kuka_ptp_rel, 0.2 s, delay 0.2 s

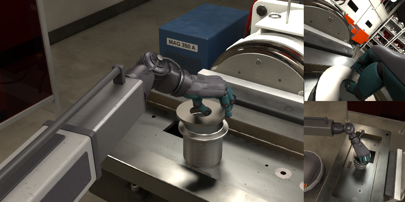R joints -12 91 176 -52 -58 67, 838 41 127, 29 -23 -93, 71 -59 37, 21, tips 16 27 122, 22 62 123, 5 62 122, -12 57 119, -27 60 108. Torso joints 558. Camera 14 -394 704, 68 53 -51, 60 -80 -4

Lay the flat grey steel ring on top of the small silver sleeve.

PTP_REL {A1 0.00, A2 -0.88, A3 0.0, A4 -0.44, A5 0.55, A6 0.82}
GRIP(5.8)
